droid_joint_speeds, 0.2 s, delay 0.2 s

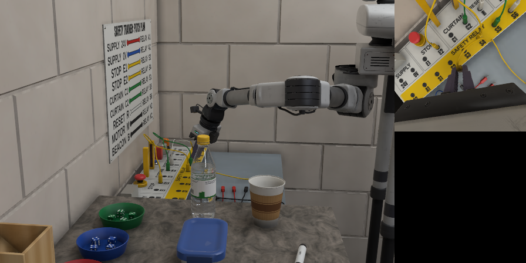R joints -69 102 97 117 -86 -56 -28, 752 54 142, 38 -15 -91, -38 -93 0, 12. Torso joints 685. Base. Camera 363 1634 641, 23 -94 -25, -97 -24 0

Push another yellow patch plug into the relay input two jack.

[-0.02, -0.32, 0.25, -0.07, 0.62, 0.19, -0.25, 1.00, 0.012, 0.000, 0.000, 0.00]
